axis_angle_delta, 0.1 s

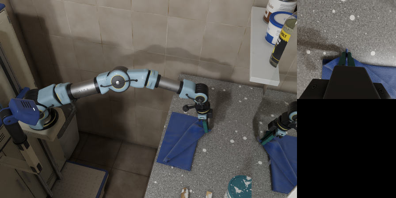R 348 -909 942, -1 -27 -96, -100 4 0, 6. Camera -525 -834 2045, 66 17 -73, 26 -97 1

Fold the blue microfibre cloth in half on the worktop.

position: 0.0 0.2 0.8; rotation: -0.15 0.98 0.10 0.1; gripper: 0.7
